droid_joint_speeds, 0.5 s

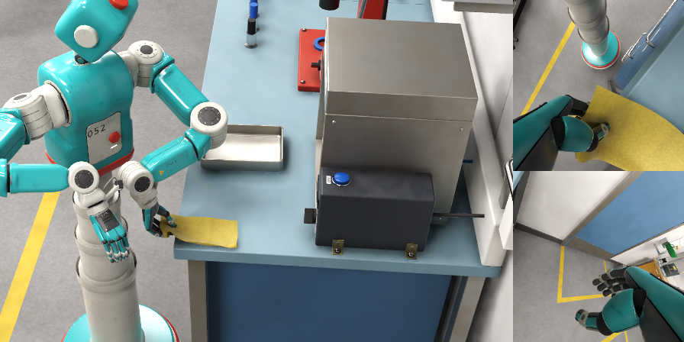R joints 115 61 -113 125 -120 65 -108, 359 -160 999, 0 0 -100, 100 0 0, 34, tips 10 9 82, 14 52 83, 3 53 83, -8 53 80, -18 55 72. L joints 81 10 -99 104 63 -96 -39, 299 19 899, 58 58 -58, 41 41 82, 0, tips 11 -30 79, 13 -39 82, 2 -39 82, -8 -35 81, -19 -37 72. Torso joints 382. Camera 1360 -719 2215, -55 51 -67, 67 75 2

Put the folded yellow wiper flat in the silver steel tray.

[0.00, 0.00, 0.00, 0.00, 0.00, 0.00, 0.00, 0.46, 0.000, 0.000, 0.000, 0.000, 0.000, 0.000, 0.000, 0.000, 0.000, 0.000, 0.000, 0.000, 0.000, 0.000, 0.000, 0.04, 0.02, 0.04, 0.03, 0.05, -0.04, -0.01, 0.99, -0.001, -0.003, 0.000, 0.000, 0.002, 0.001, 0.002, 0.002, -0.001, 0.000, 0.002, 0.000, 0.000, 0.003, 0.000, 0.000]
